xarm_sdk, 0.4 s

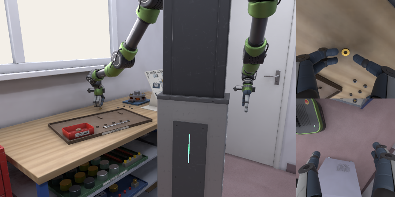R 600 -220 45, 0 0 -100, 100 0 0, 126, tips 0 -75 146, 12 74 147, -12 74 147. L 388 741 18, 0 -1 -100, 99 14 0, 32, tips 0 25 130, 12 -24 130, -12 -24 130. Base. Camera -929 -129 436, 91 35 -23, 35 -94 -1
right.set_servo_cartesian([599.8, -220.4, 44.9, -179.9, 0.1, 90.0])
right.set_gripper_position(850)
right.move_thumb(0.0, -74.9, 145.6)
right.move_index(11.5, 73.6, 146.7)
right.move_middle(-11.5, 73.6, 146.7)
left.set_servo_cartesian([387.7, 740.6, 18.2, 180.0, 0.4, 98.3])
left.set_gripper_position(214)
left.move_thumb(0.0, 25.1, 129.8)
left.move_index(11.5, -23.7, 130.5)
left.move_middle(-11.5, -24.1, 130.5)
base.move(0.0, 0.0, 0.0)

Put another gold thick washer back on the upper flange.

right.set_servo_cartesian([599.7, -220.2, 45.1, -179.8, 0.0, 90.0])
left.set_servo_cartesian([388.2, 741.0, 2.4, 179.9, 0.2, 98.3])
left.set_gripper_position(215)
left.move_thumb(0.0, 25.1, 129.7)
left.move_index(11.5, -23.4, 130.4)
left.move_middle(-11.5, -23.6, 130.9)
base.move(0.1, 0.0, 0.0)
